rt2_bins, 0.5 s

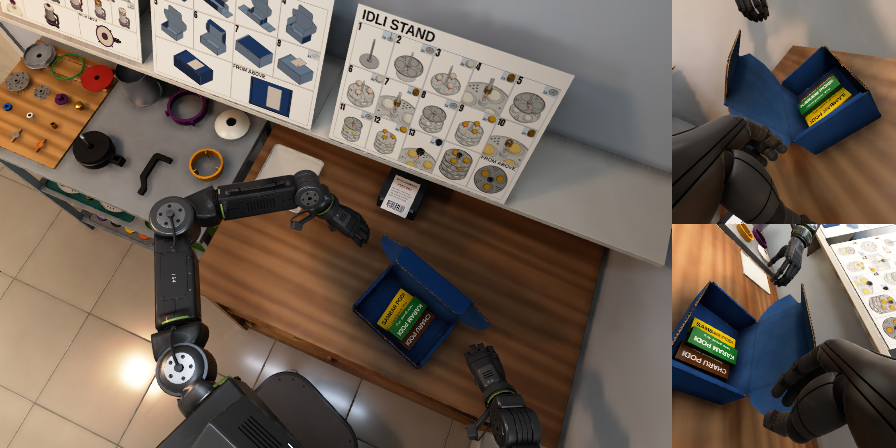R 507 -188 1024, 30 4 -95, 35 92 15, 13, tips 12 26 105, 17 52 106, 3 52 106, -11 53 102, -24 54 92. L 534 234 969, 9 -2 -100, -28 96 -5, 70, tips 13 2 104, 18 -80 106, 3 -81 105, -11 -81 103, -23 -81 89. Base. Camera 223 -40 2122, 25 26 -93, 71 -71 0

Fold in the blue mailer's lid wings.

0 185 98 82 139 156 162 131 128 116 128 128 140 128 128 139 128 128 139 128 128 140 128 155 130 119 111 124 127 35 128 128 128 128 128 128 128 128 128 128 128 128 128 128 128 128 128 128
